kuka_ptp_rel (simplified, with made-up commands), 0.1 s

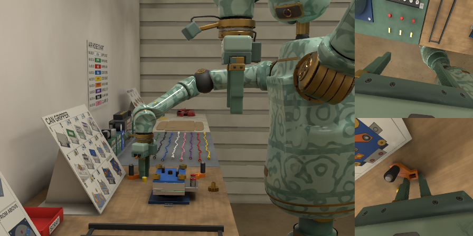R joints 94 30 -116 74 -105 74 -142, 552 -223 13, 1 0 -100, -27 -96 0, 23. L joints 28 142 -20 127 160 -85 35, 275 413 325, 0 0 -100, 0 -100 0, 110. Torso joints 353. Base. Camera 324 1140 384, 8 -99 -12, -100 -8 0

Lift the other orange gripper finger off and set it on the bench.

R: PTP_REL {A1 0.16, A2 -0.27, A3 -0.19, A4 -0.16, A5 0.02, A6 0.47, A7 -0.10}
R: GRIP(37.9)
